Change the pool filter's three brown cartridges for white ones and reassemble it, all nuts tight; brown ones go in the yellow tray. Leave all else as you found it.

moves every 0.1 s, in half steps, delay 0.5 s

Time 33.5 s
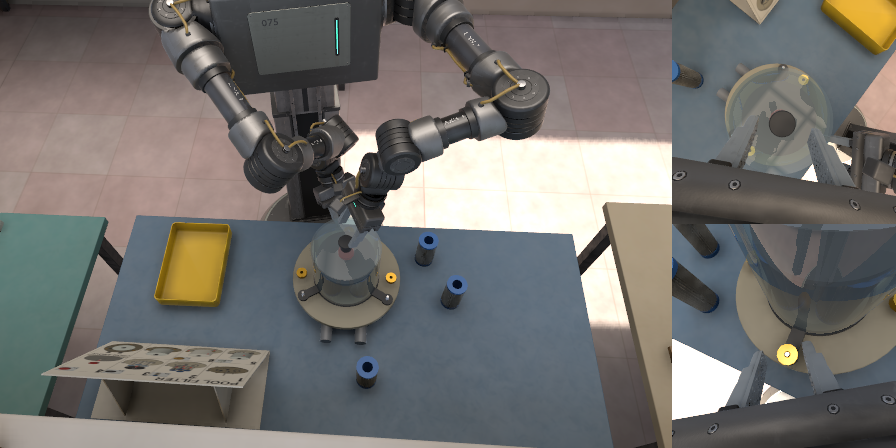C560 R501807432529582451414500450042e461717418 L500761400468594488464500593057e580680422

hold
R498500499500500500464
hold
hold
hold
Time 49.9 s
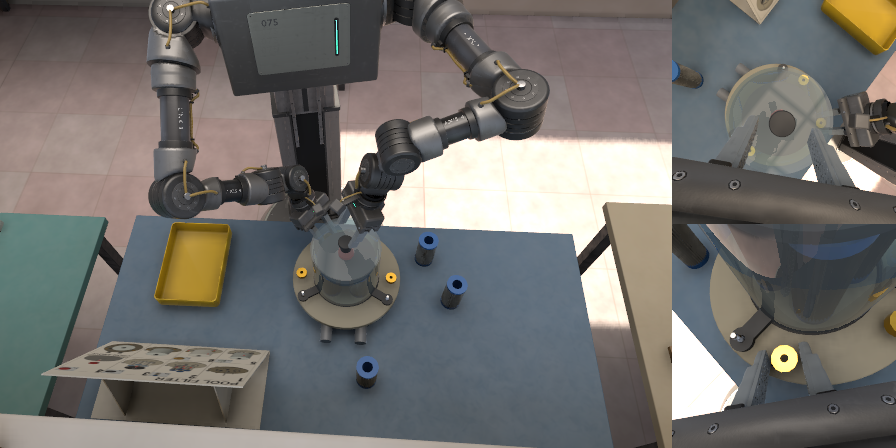C560 R488817427544582463437500422040e407734410 L500761400468594488464500593057e580680422

R473434486500502500500 L493568497
R455430469500504500500 L494554498500500500488
R440426457500506500500 L496530499
R427426447500508500500 L498508499498500499460
R424426444500510500500 L500500500498500499460
R423426440502510501500e438406478 L500498500500500500490
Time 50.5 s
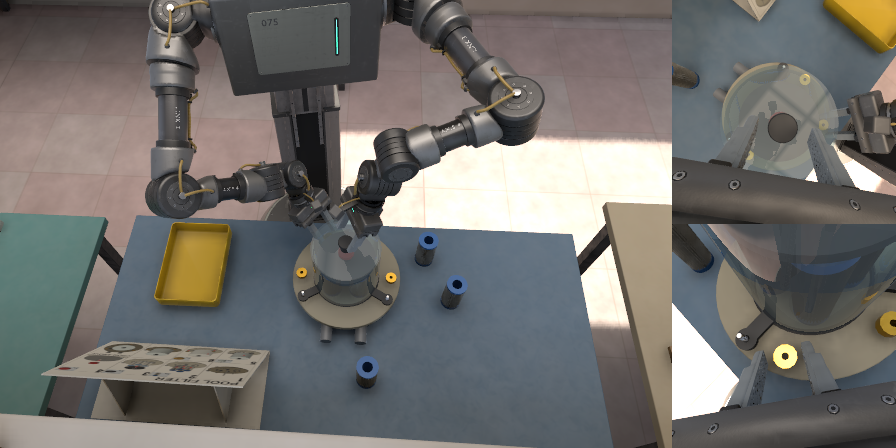C560 R487811427545582463437500422040e405732409 L499767400468594488464500593057e578685422

R424426441502508501500e436398484 L500498500500500500490
R424426441502508501500 L500498500500500500490
R423428443500508500500
R430434446500508500500 L500484500
R443444456500506500500 L500458500
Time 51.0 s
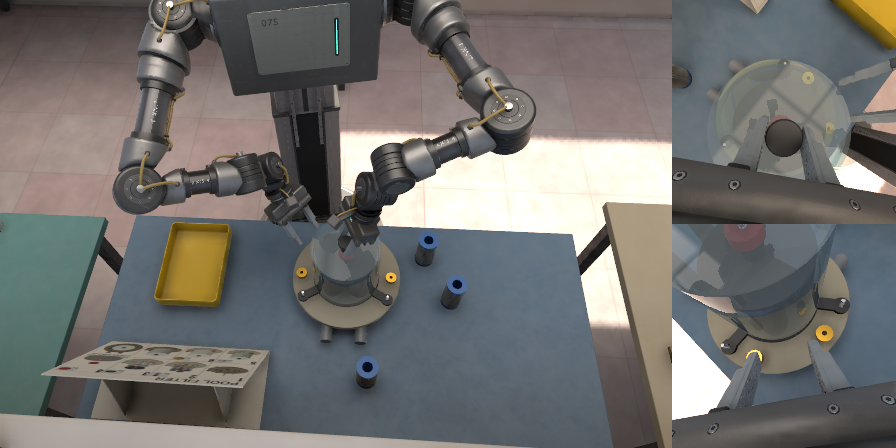C560 R473794417543581461433500426054e390719405 L498775399468594488465500593037e577690421

R465464474 L498422499
R483482489499502502500 L502390501
R496494499 L502376501e509408508
L502370501497500500500e508404512
L500376510e506412515
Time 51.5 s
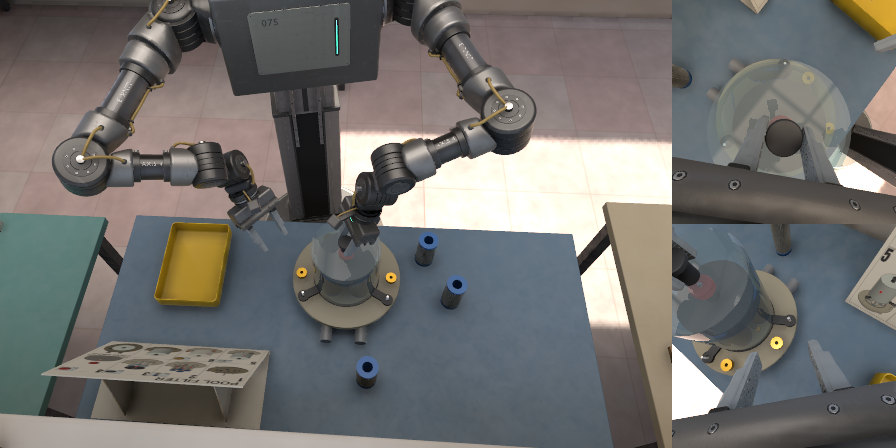C560 R454776403540582459428500431054e370698405 L498774399468594488465500593037e577690421

L497380523e505414519
L499384540e510416526
L507388552e519420534
L535408552e542438544
L571436542e573462556
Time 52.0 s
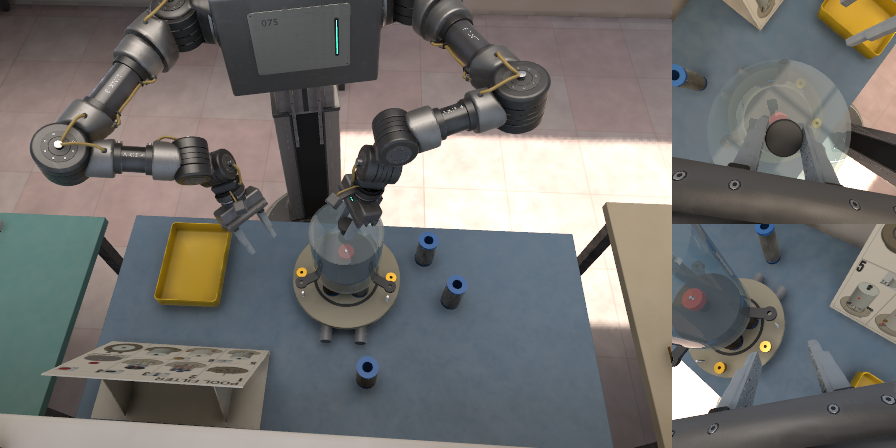C560 R450771400539582458427500432054e365692407 L499750399468594489464499593037e578672422

L603466529e595490567
L620486520e605508574
L624496515e602518580
L622498514e594520584
L618496513e586522588
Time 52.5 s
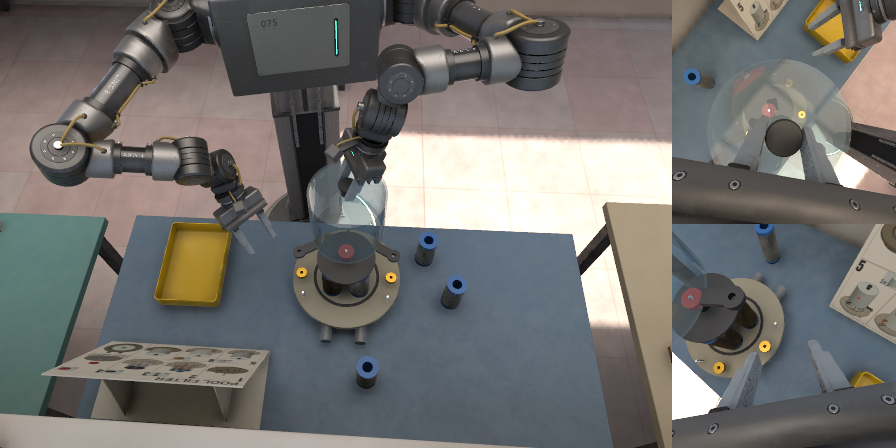C560 R450771399539582458427500432054e366692407 L500724408468594488464500593037e582653429

L618494513e579522590
L621496516e570516595
L623496517e560506597
L624498515e552502598
L622498514e542504591
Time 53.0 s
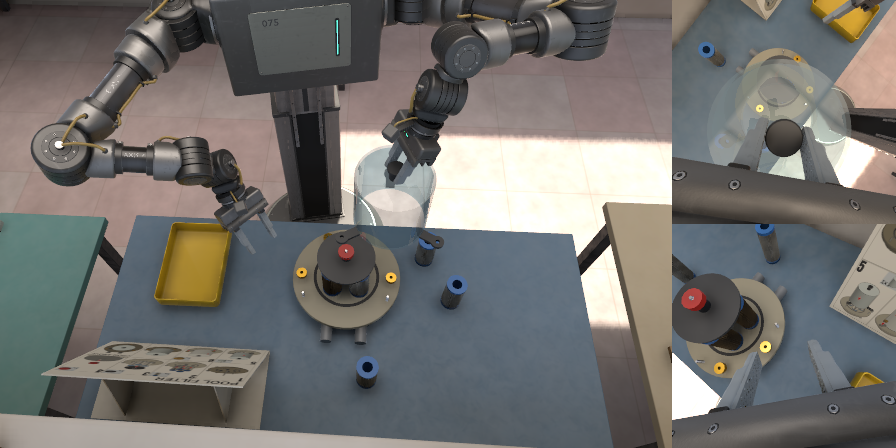C560 R450771399539582458427500432054e366692407 L530720414468594488465500594037e610655451

L616510512e532508578
L613526506e528516567
L604550502e522530546
L595570497e517540529
L582586494e513542516
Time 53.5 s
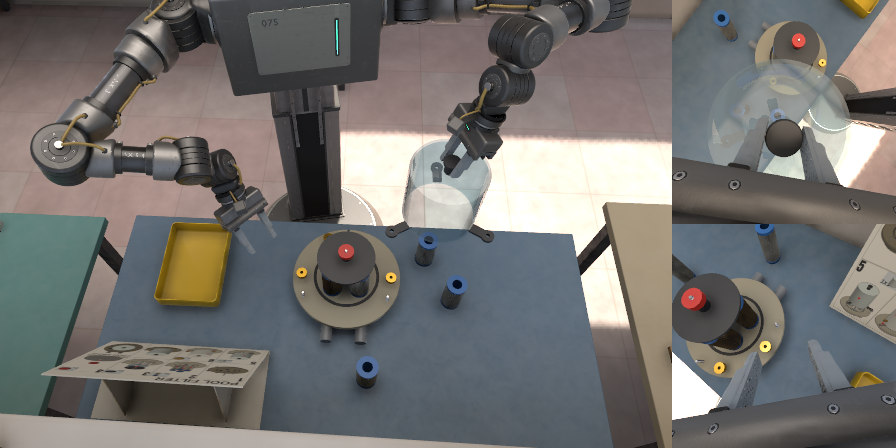C560 R450771399539582458427500432054e366693407 L557720417468594488465500594037e622658470

L573596489e509538508
L564598488e505542497
L561600488e502540488
L561598488
L561600488
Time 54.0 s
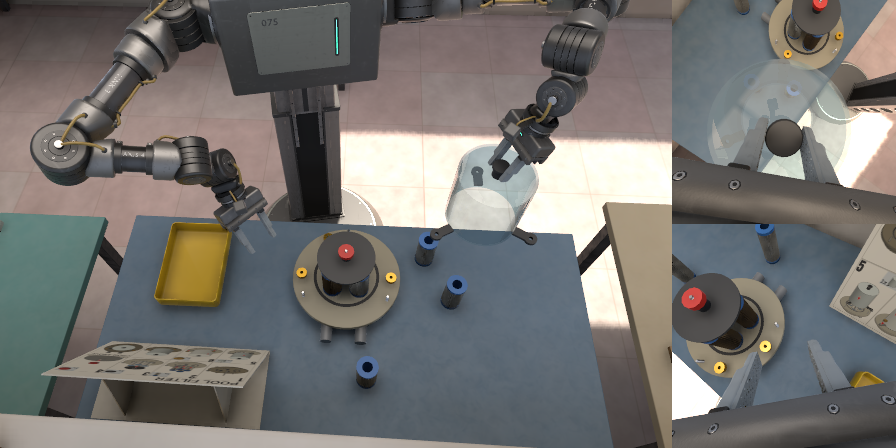C560 R450771400539582458427499432054e366692407 L583729418468594488465500594037e629664484

L563600489
L563600489
L557592490
L544578490
L528562491
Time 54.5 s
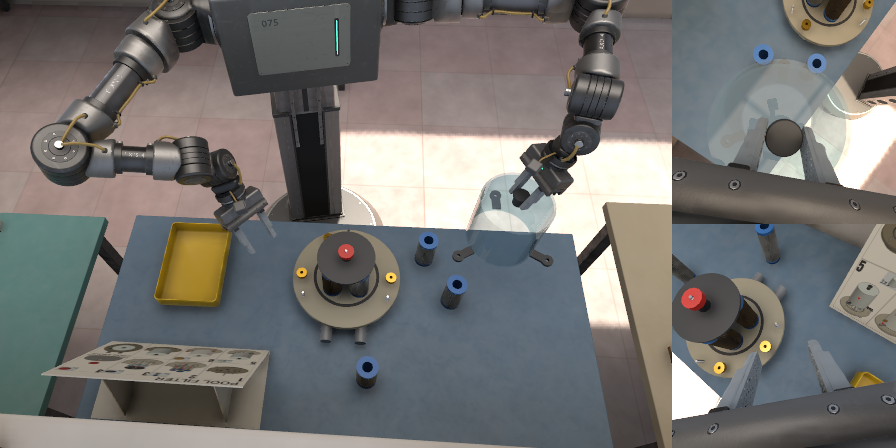C560 R450771400539582458427499432054e366692407 L600754416468594488465500594037e630674484

L511548496
L500534500
L497518500
hold
L497498500
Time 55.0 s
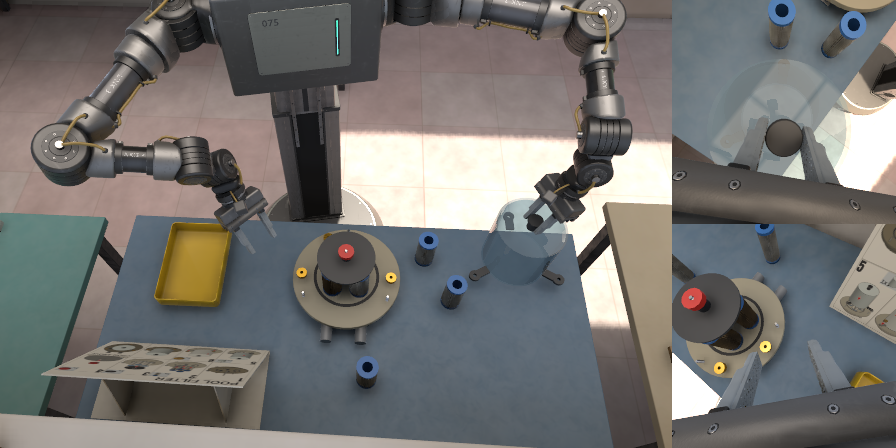C560 R450771399539582458427499432054e366692407 L615779413468594488464500593037e628684476

hold
hold
hold
R527500501 L498500499500500500519
R557500502
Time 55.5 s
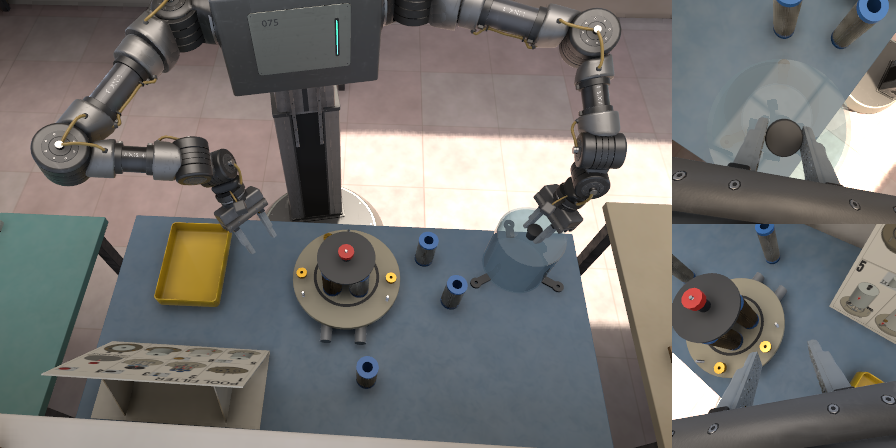C560 R450771400539582458427499432054e366692407 L616786413468594488464500593037e627686474

R593500503e631482446
R610500501e652474448
R623500504
R623500504 L503496503
R621500506 L503470503
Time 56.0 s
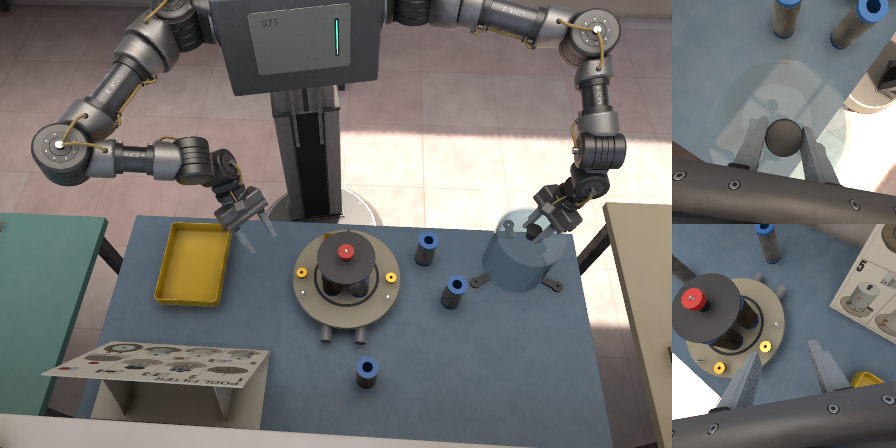C560 R453771400539582458427500432054e373692403 L616786412468594488465500593037e627687473

R614498505 L497444500500500500488
R600498506 L466436485497500503500
R576498505e579496507 L429450471498500506500
R542500503e543496504 L398472461498500509500
R514498499501500498500 L382488461497500510500e487498472
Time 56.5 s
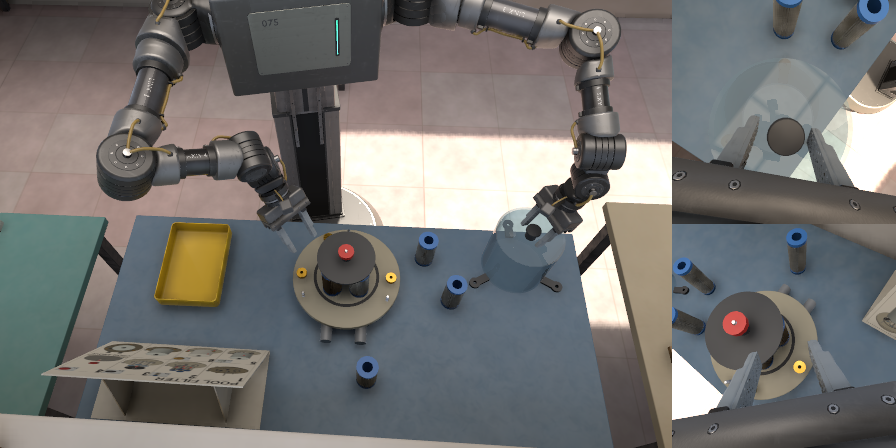C560 R477771400539582458427500432054e402688396 L616786412468594488464500593056e627686474

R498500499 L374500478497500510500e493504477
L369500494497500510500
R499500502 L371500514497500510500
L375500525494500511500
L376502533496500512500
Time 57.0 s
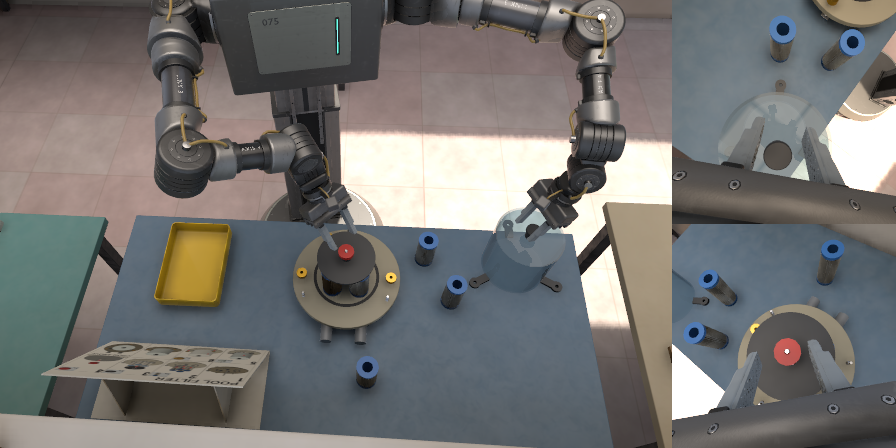C560 R499771401539582458427499432054e426688397 L603774407464592486464500593044e627682472

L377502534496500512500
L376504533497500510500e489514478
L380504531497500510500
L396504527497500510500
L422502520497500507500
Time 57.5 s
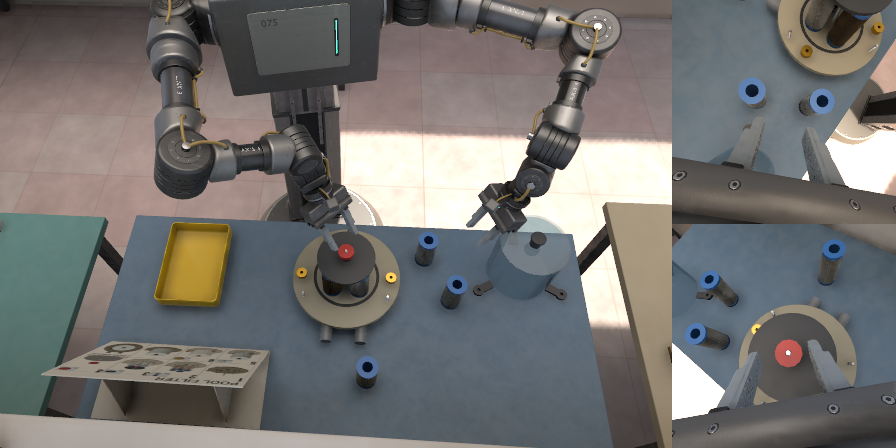C560 R499771401539582458427500432054e426688397 L574775407458589484464500593044e626684470

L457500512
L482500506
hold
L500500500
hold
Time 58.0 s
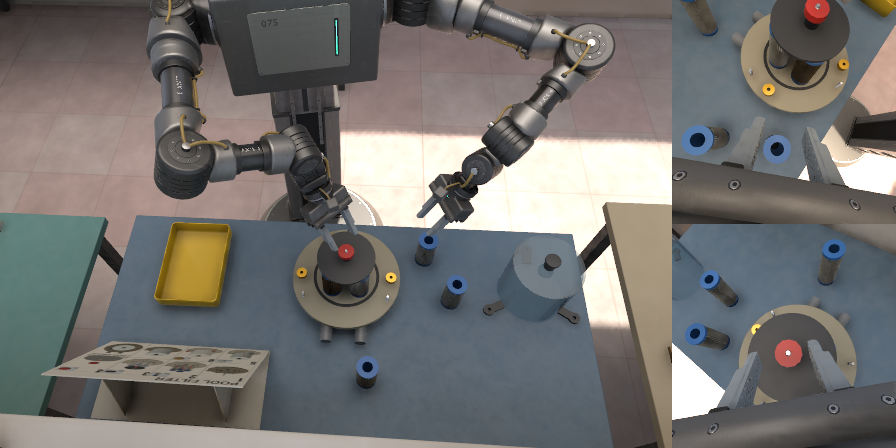C560 R499771401539582458427500432054e425688397 L544776415450585481464500593044e622690463

hold
R502524494
R505550491
R504566488
R506558489
R503538493
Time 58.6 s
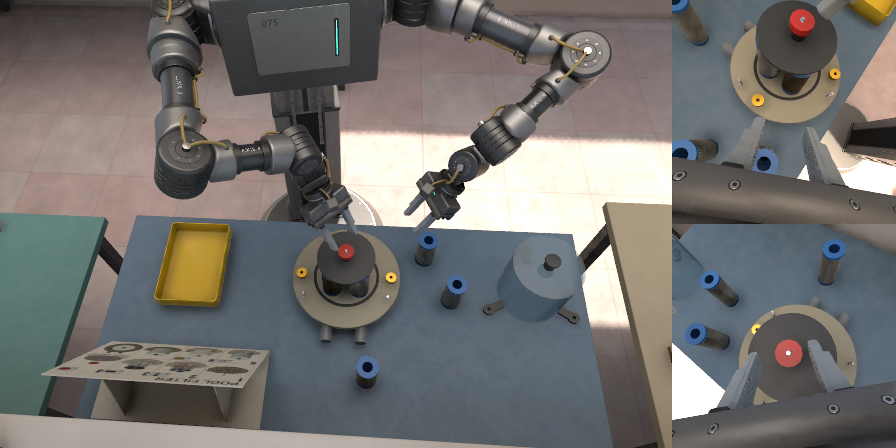C560 R499771401539582458427500432054e425688397 L540776416449584480464500593044e621691462

hold
hold
R500498503500500500493
R500500500
hold
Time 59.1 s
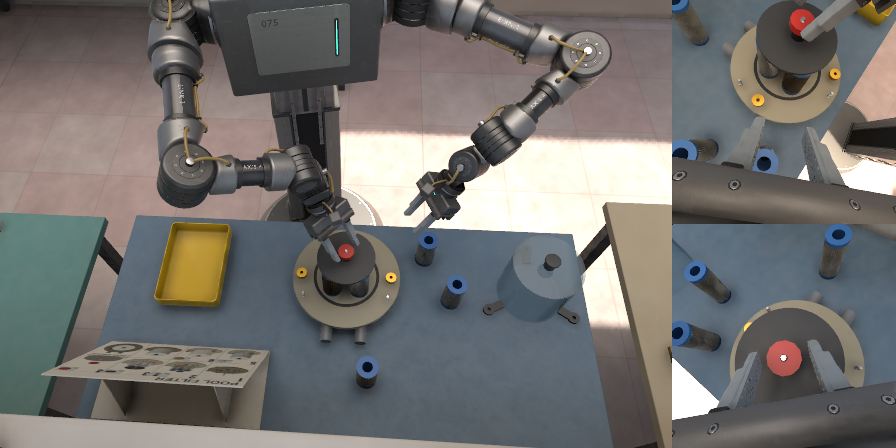C560 R500783399539582458427500432054e424697397 L540776416449584480464500593044e621691462

hold
hold
R499500502500500500460
R499500502500500500460
R498500499499500502490
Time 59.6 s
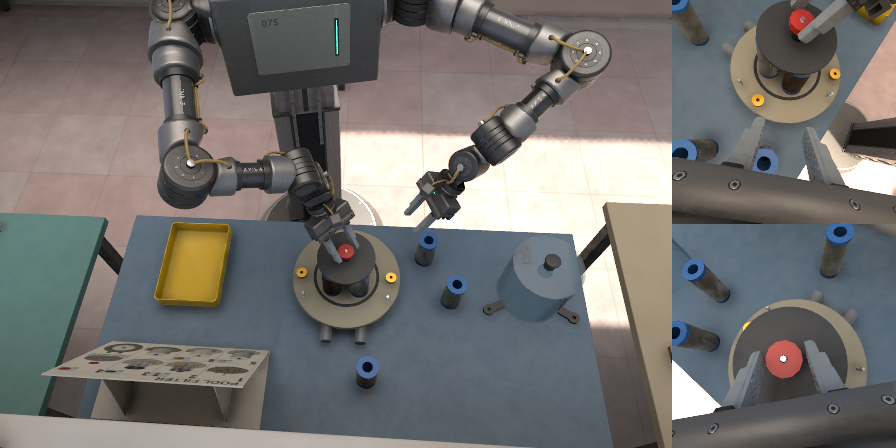C560 R500784399539582458427500432047e424699398 L540776416449584480464500593044e621691462

R498500499499500502490
R498500499500492500490
R500500500500476500500
R500500500499462502500e452490492
R499500502500456500500
R499500502500456500500
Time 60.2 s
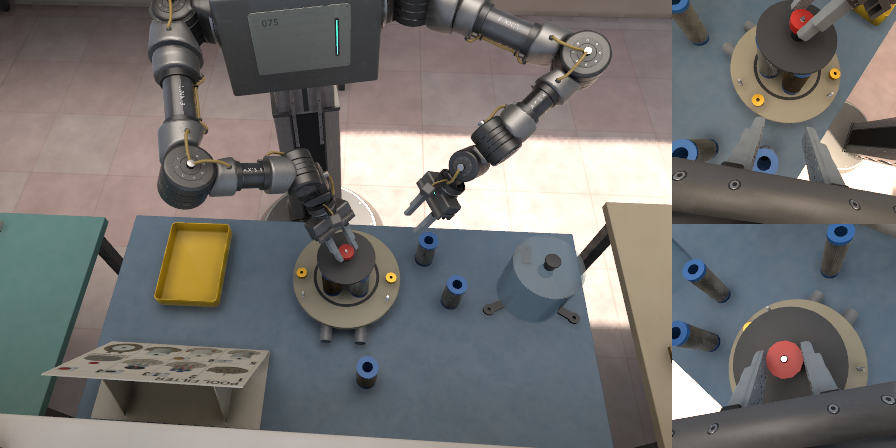C560 R501784399539582458427500432039e424699398 L540776416449584480464500593044e621691462

R499500502500456500500
R499500502500456500500
R499500502500456500500e474484497
R499500502500464500514
R497500500500480500504
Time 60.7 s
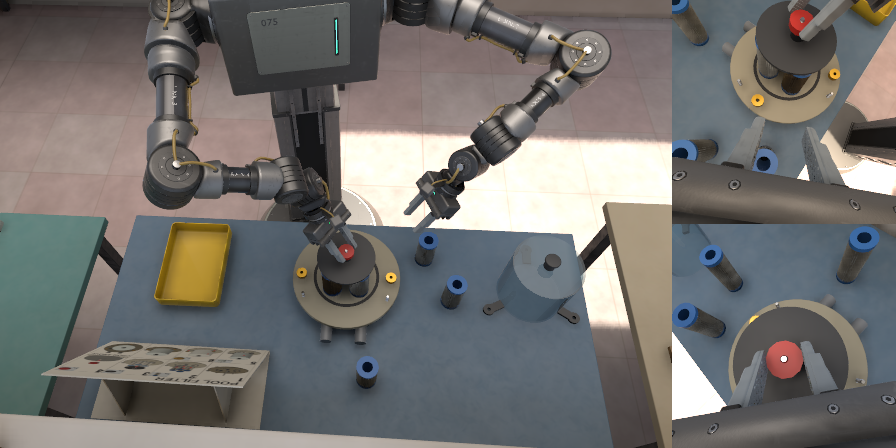C560 R501784399548582469446500416039e414698397 L540776416449584480464500593044e621691462

hold
hold
R487504500
R467512496
R462516503
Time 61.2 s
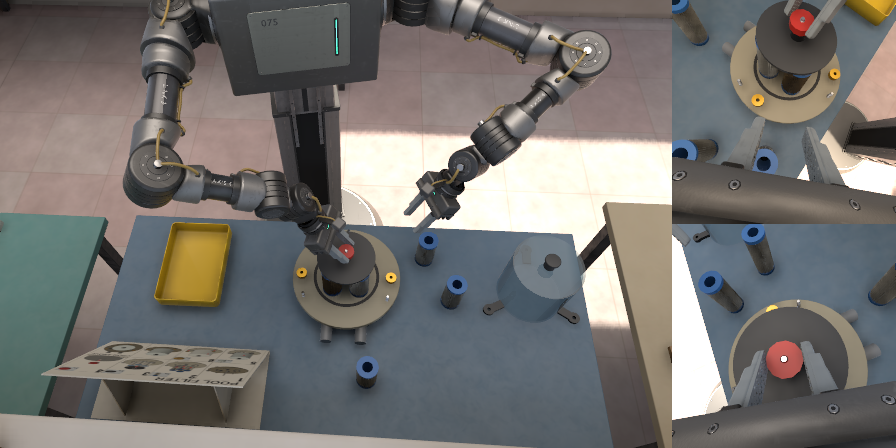C560 R501784400556582486474500403039e409696396 L540776416449584480464500593044e621691462

R475512515
R517506517
R570500500
R583498480
R554498472
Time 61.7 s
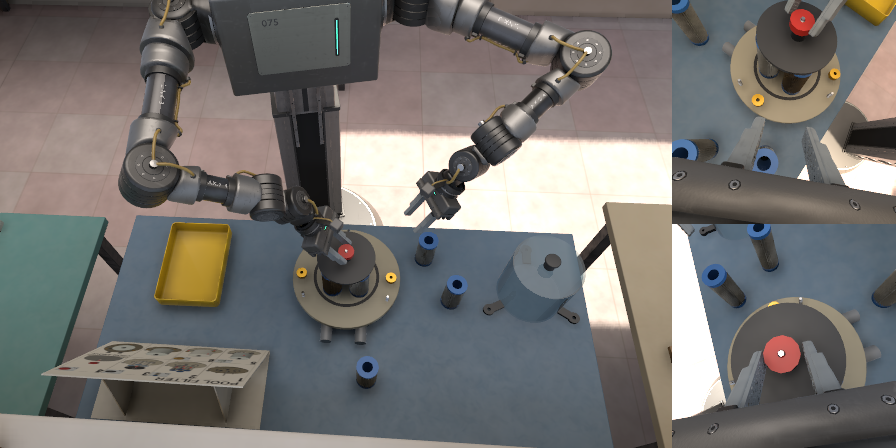C560 R498785400556582487477501403044e403697397 L540776416449584480464500593044e621691462

R492498478
R428500496e439490499
R412500519
R441502525
R505502517
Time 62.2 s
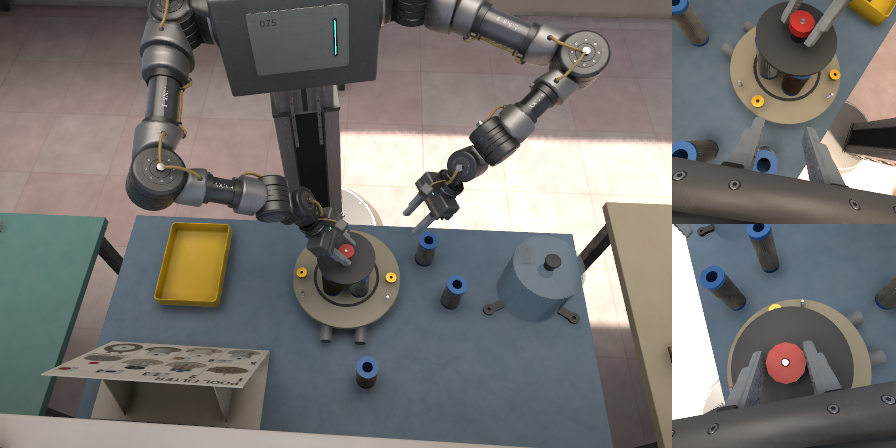C560 R504786400556582487477500403043e412698397 L540776416449584481464500593044e621691462

R570502500
R584500478
R554498472
R489500478
R427500498
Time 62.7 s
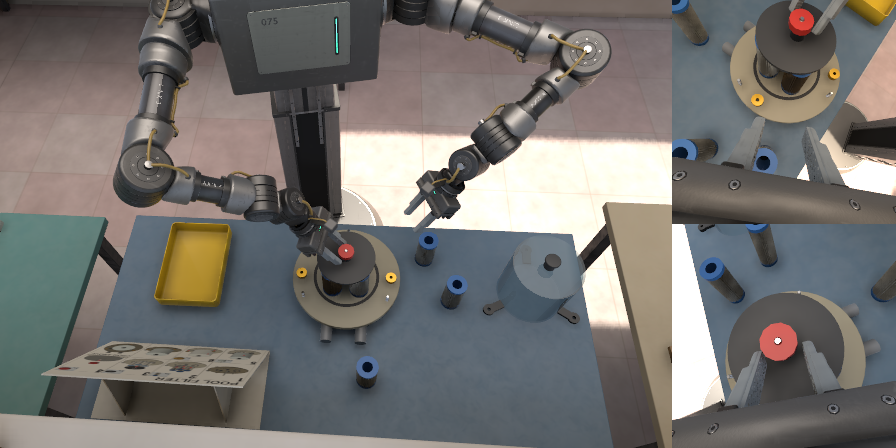C560 R495786401556582487477500403043e403697397 L540776416449584480464500593044e621690462

R411502518
R441502525
R509502515e517496498
R571502501
R586500479
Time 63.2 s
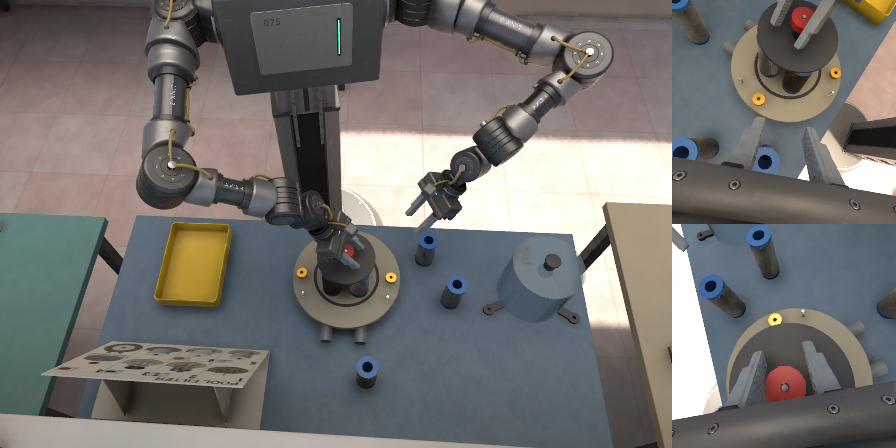C560 R506786398556582488477501403044e409698397 L541776416449584480464500593044e621690462

R554500472
R488498480
R424500498
R412500519
R441500522
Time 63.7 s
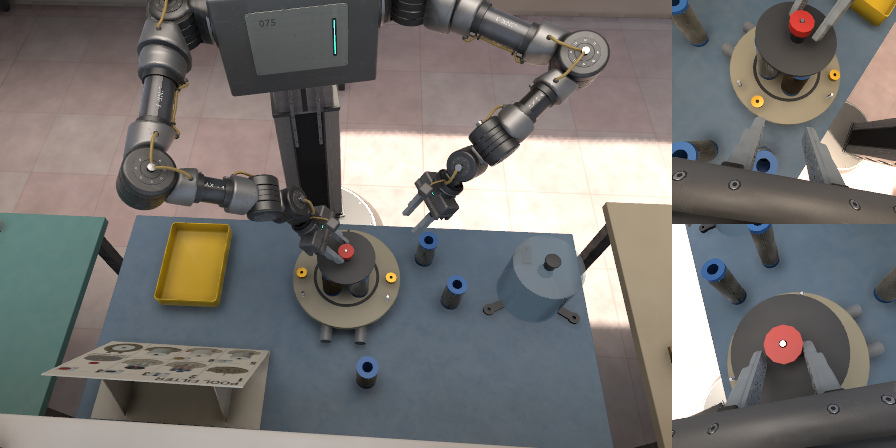C560 R500786400556582486476500403044e408698397 L539776416449584481464500593044e621691462

R506502515
R568502501
R583500483e578498499
R551498475
R501498483
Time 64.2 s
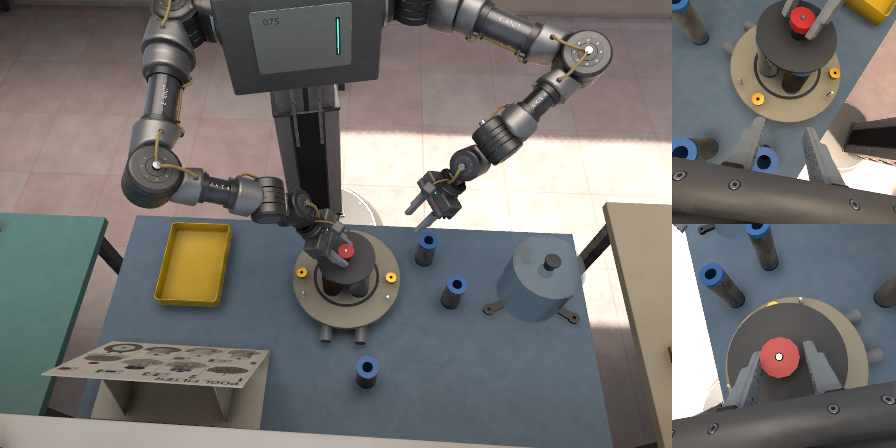C560 R498786400556582487477501403043e405698397 L540776416449584480464500593044e621691462

R463498501
R456498516
R470498509
hold
hold
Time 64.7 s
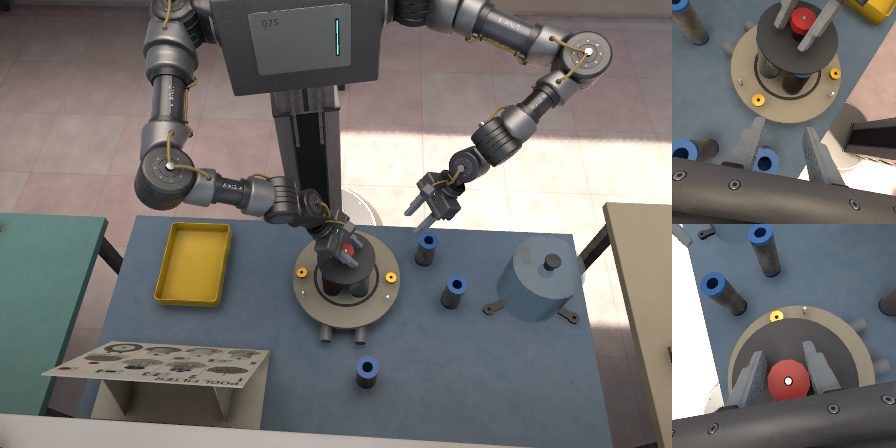C560 R507787398556582487477500403043e414698397 L541776416449584481464500593044e621691462

R503500500
hold
hold
R482500501
R460500499
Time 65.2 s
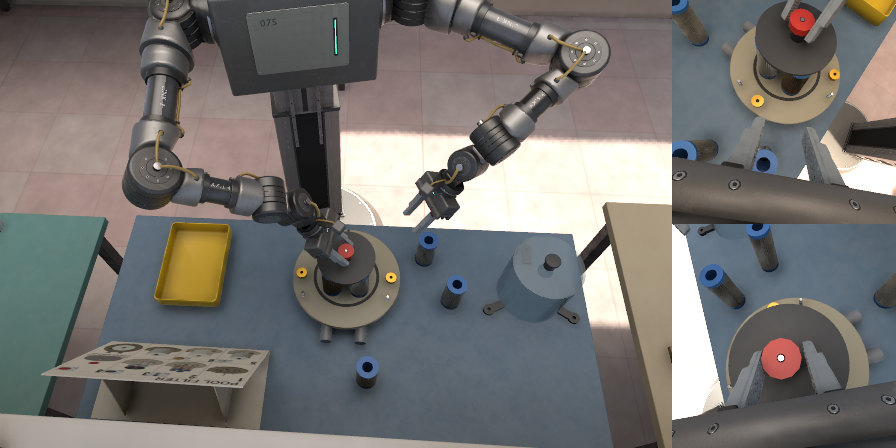C560 R501786399556582487477500403043e408698396 L540776416449584480464500593044e621691462

R459500506
R479500519
R527500514
R575500499
R577500478e572500499
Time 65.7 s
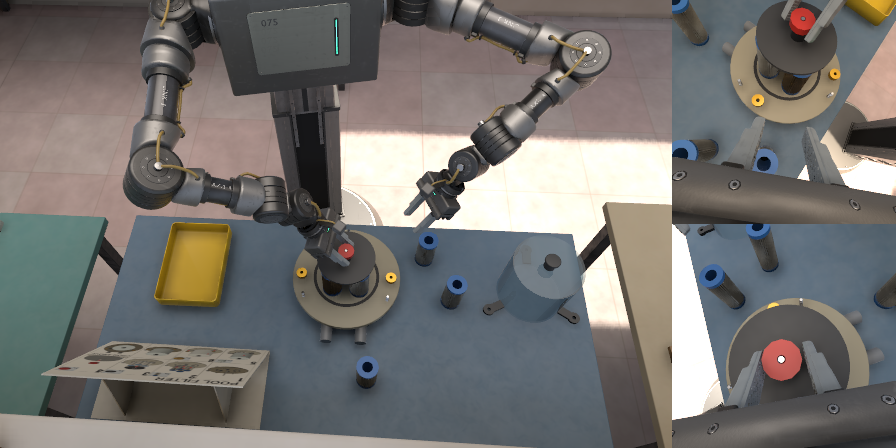C560 R500786399556582487477500403043e408698396 L540776416449584480464500593044e621691462

R545498472500498500500e541494500
R479500485
R422498504
R416500522
R450500527
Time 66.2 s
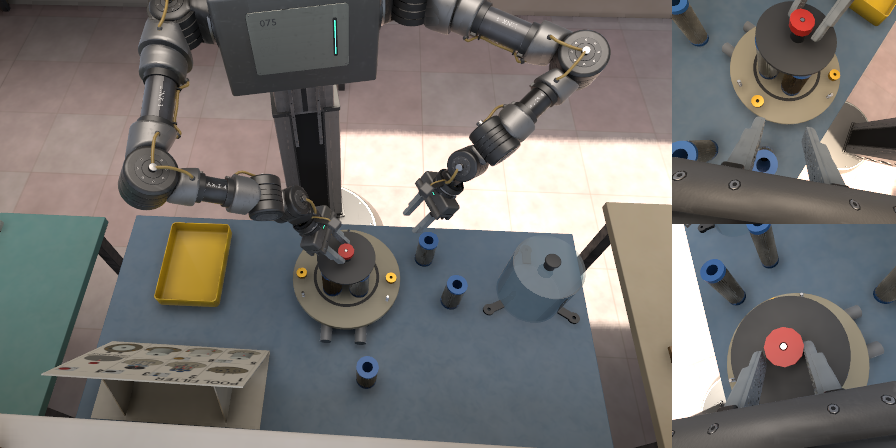C560 R503786400556582487477500403044e413698397 L539776416449584481464500593044e621691462

R520500516
R581502496
R583500477
R545498472
R474498484e478488498
